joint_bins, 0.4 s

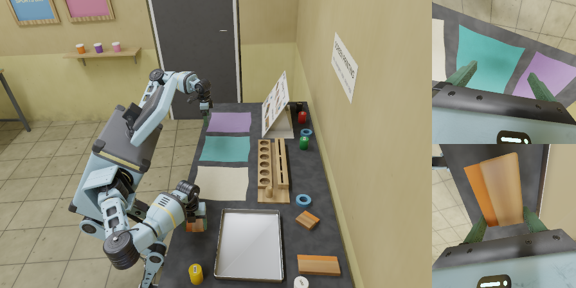R joints 137 71 -96 128 98 -93 -35, 410 -315 82, 1 0 -100, 100 4 1, 75. L joints 17 115 28 114 -64 88 -147, 423 402 175, 0 0 -100, 0 100 0, 110. Torso joints 305. Base. Camera 619 -1171 1112, -8 81 -58, 100 4 -9

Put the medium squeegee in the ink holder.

141 119 135 129 137 139 117 151 128 128 128 128 128 128 128 255 128 128 128 128
